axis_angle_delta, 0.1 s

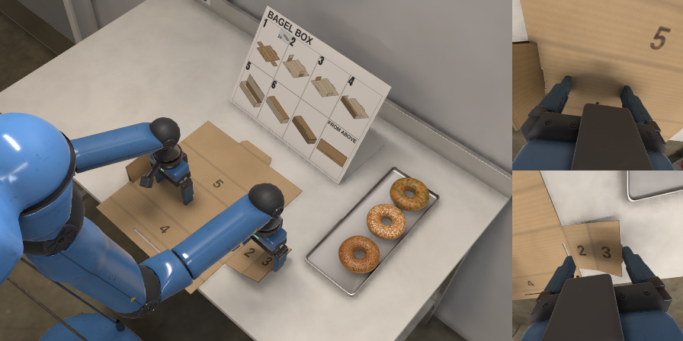R 477 -262 67, 1 3 -100, -2 -100 -3, 90. L 483 52 15, 0 0 -100, -1 -100 0, 94. Base. Camera -57 -720 1356, 44 39 -81, 67 -74 0

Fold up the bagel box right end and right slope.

right position: 0.1 1.1 0.9; rotation: 0.98 0.12 0.13 0.7; gripper: 8.9
left position: -0.1 0.1 -0.7; rotation: -0.21 0.96 -0.20 0.3; gripper: 9.4
base: 0.0 0.0 0.0
